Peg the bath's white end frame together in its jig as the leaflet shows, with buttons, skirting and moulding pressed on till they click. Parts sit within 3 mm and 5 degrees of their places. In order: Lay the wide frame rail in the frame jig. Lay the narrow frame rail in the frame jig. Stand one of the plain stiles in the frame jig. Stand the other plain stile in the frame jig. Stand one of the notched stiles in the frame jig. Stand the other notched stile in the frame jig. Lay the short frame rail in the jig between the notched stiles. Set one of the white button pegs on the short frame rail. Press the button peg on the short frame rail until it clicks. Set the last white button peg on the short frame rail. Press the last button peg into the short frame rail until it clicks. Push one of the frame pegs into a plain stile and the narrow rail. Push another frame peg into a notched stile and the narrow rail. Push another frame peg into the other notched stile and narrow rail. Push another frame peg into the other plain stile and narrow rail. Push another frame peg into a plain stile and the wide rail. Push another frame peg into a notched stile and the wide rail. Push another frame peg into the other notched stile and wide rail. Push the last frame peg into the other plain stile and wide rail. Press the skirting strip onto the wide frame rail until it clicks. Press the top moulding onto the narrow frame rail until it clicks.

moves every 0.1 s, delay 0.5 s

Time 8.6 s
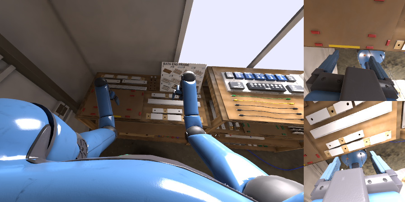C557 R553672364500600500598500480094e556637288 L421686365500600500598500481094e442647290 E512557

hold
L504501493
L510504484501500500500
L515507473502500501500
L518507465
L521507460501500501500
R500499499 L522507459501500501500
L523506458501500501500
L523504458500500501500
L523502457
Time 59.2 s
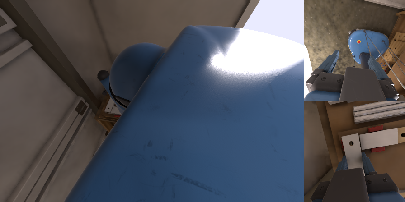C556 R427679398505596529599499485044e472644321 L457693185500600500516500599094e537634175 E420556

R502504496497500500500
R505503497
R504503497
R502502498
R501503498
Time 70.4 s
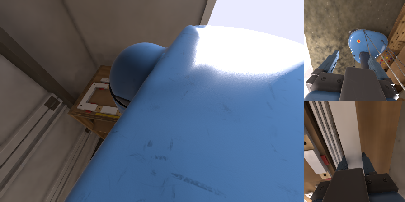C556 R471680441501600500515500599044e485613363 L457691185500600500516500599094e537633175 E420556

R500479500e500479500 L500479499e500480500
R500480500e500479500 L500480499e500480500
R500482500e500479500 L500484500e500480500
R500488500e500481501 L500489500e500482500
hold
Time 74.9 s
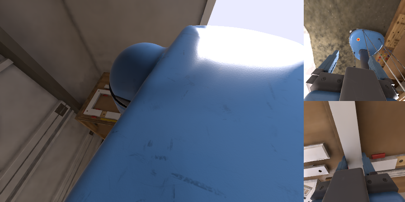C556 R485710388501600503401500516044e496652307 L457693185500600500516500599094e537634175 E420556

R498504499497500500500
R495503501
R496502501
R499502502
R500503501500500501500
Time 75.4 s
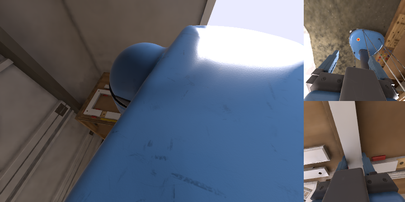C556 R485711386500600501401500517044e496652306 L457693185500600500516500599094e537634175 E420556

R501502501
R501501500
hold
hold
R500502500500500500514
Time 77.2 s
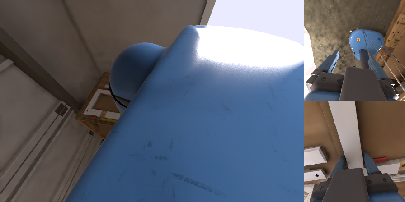C556 R484713387500600501401500516057e496652308 L457693185500600500516500599094e537634176 E420556

R462500468500499500500
R461500469
R460501469
R461502468499499501500
R461503469
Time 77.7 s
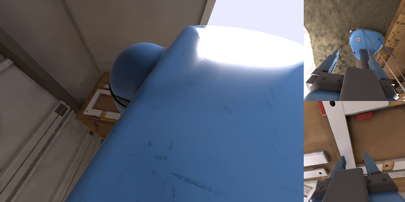C556 R471703377500600500401500515057e495653300 L457693185500600500516500599094e537634176 E420556

R462503469499499500500
R465504471
R468504475500499501500
R474502480
R482500485
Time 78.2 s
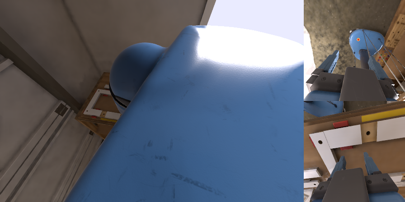C556 R450703359500600501401500514057e495654294 L457693185500600500516500599094e537634175 E420556

R490500492
R497500497
hold
hold
hold
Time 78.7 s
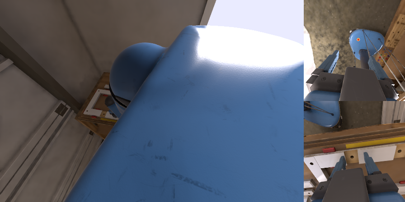C556 R434704346500600501401500512057e493654293 L457693185500600500516500599094e537634176 E420556

B502501497
B504502491
B506504484
B509506477
R499500500 B512507471
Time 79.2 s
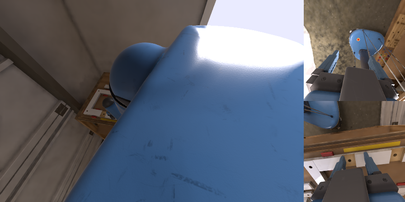C556 R432704344500600500401500512057e493654293 L457693185500600500516500599094e537634176 E420556

B514508464
B516509458
B518511453
B520512447
B522513442
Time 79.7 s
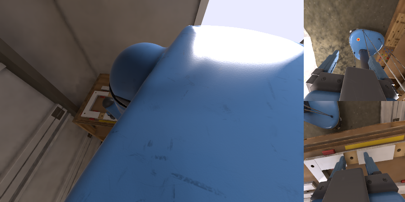C556 R432704344500600500401500512057e493654293 L457693185500600500516500599094e536634176 E420556

B524514438
B526515433
B528515429
B529516426
B530517423
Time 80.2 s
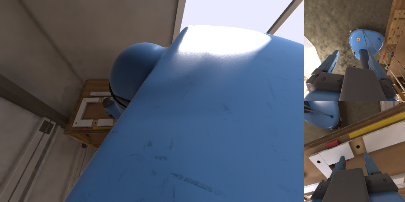C556 R432704344500600500401500512057e493654293 L457693185500600500516500599094e537634176 E420556

B531517421
B532517419
B532518418
B532518417
B533518417
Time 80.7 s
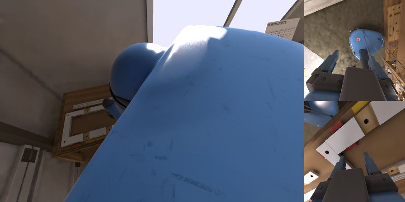C556 R432704344500600500401500512057e493654293 L457693185500600500516500599094e537634176 E420556

B533518417
B532517418
B531517419
B531517421
B530517424
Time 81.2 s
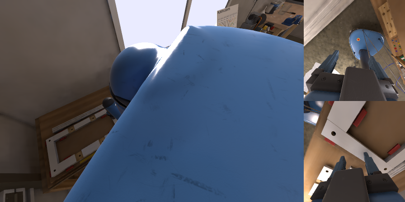C556 R432704344500600500401500512057e493654294 L457693185500600500516500599094e537635176 E420556

B528516427
B527515431
B526514434
B524513439
B521513444
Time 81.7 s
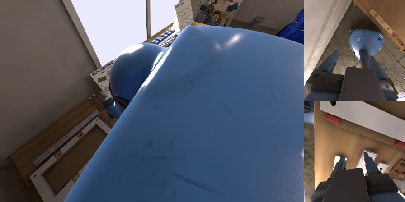C556 R432704344500600500401500512057e493654293 L457693185500600500516500599094e537635176 E420556

B519512449
B517510454
B515509460
B513508467
B511506473
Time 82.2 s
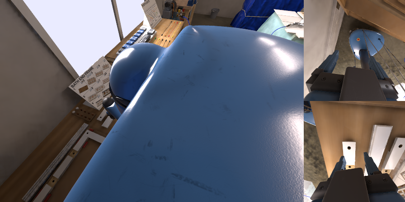C556 R432705344500600500401500512057e494654293 L458693185500600500516500599094e537635176 E420556

B508505479
B505504486
B503502493
hold
hold
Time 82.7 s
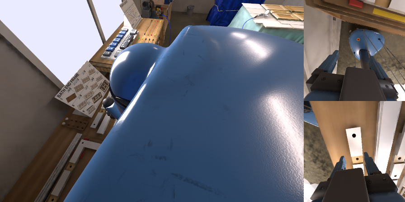C556 R432704344500600500401500512057e493654293 L458693185500600500516500599094e537635176 E420556

hold
hold
hold
E501500
E514500
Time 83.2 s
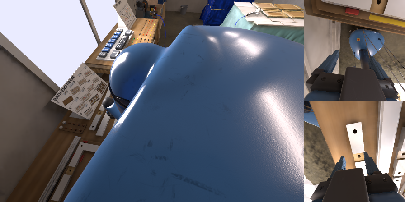C556 R432704344500600500401500512057e493654293 L457693185500600500516500599094e537634176 E420556

E540500
E572500
E603500
E629500
E645500
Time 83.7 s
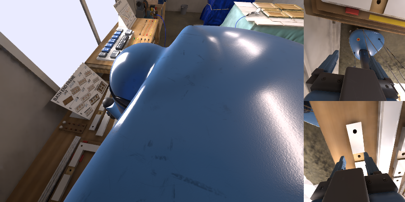C556 R434704345500600500401500514057e494654293 L457693186500600500518500598094e536634175 E421556

E652500
E647500
E633500
E609500
E577500
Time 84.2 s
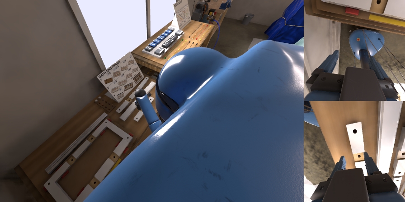C556 R503704365500600500423500564057e527654289 L439693217500600500567500574094e500634166 E453556

E543500
hold
hold
hold
hold
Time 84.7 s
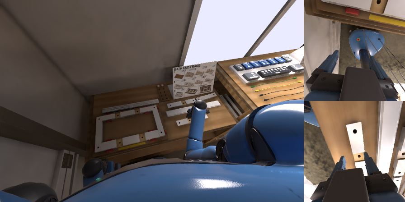C556 R588704332500600500484500599057e557654259 L443693263500600500599500512094e457634184 E494556

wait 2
R494500502
R487501504
R487502505
R490504504
R495503502
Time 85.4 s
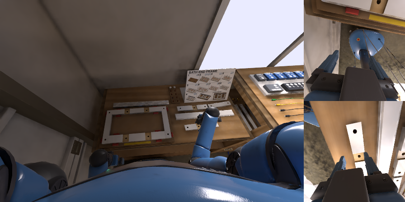C556 R592704329500600500487500599057e558654257 L444693265500600500600500509094e455634185 E496556

hold
hold
hold
hold
hold
